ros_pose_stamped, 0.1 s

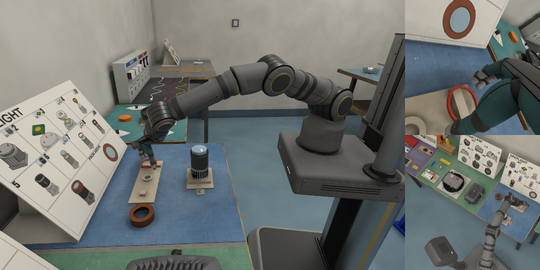R 637 147 850, 0 0 -100, 70 -72 0, 68, tips 12 -1 105, 18 80 106, 3 80 105. Base. Camera 377 730 1256, 12 -88 -45, -99 -13 0
pose: {position: {x: 0.6368, y: 0.1473, z: 0.8500}, orientation: {x: -0.927, y: -0.375, z: 0.000, w: 0.000}}
gripper: {position: 0.0684}
thumb: {thumb_x: 0.0123, thumb_y: -0.0012, thumb_z: 0.1048}
index: {index_x: 0.0177, index_y: 0.0799, index_z: 0.1058}
middle: {middle_x: 0.0033, middle_y: 0.0795, middle_z: 0.1053}
base: {forward: 0.0000, left: 0.0000, turn_left: 0.000}

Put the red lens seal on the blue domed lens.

pose: {position: {x: 0.6363, y: 0.1473, z: 0.8445}, orientation: {x: -0.927, y: -0.375, z: 0.000, w: 0.000}}
gripper: {position: 0.0614}
thumb: {thumb_x: 0.0123, thumb_y: 0.0033, thumb_z: 0.1048}
index: {index_x: 0.0177, index_y: 0.0754, index_z: 0.1058}
middle: {middle_x: 0.0033, middle_y: 0.0748, middle_z: 0.1053}
base: {forward: -0.0001, left: 0.0000, turn_left: 0.000}
